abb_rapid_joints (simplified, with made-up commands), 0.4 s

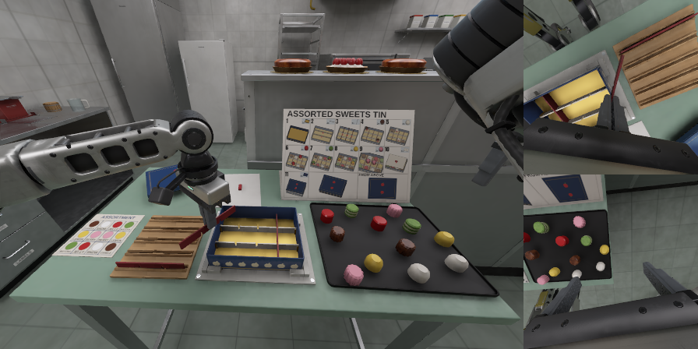R joints 122 1 99 80 57 87 102, 382 -525 1070, 0 0 -100, 0 -100 0, 110. L joints 92 27 -85 98 92 -95 25, 434 78 956, 0 1 -100, 72 69 0, 2. Torso joints 375. Base. Camera 129 -9 1269, 84 -9 -54, -10 -99 0
T_ROB_R: MoveAbsJ [121.9,1.0,99.3,80.2,56.8,86.8,102.4], v10, fine, tool0;
T_ROB_R: g_MoveTo 110.0;
T_ROB_L: MoveAbsJ [91.7,27.4,-85.4,98.4,92.3,-95.4,25.0], v10, fine, tool0;
T_ROB_L: g_MoveTo 1.9;
Set_torso [375.1];
Set_base [0.0,0.0,0.0];

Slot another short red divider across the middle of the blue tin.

T_ROB_R: MoveAbsJ [122.0,1.0,99.3,80.1,56.7,86.9,102.4], v10, fine, tool0;
T_ROB_L: MoveAbsJ [92.1,14.7,-86.7,89.0,92.1,-94.0,55.4], v200, fine, tool0;
T_ROB_L: g_MoveTo 0.0;
Set_base [-0.1,-0.1,0.0];
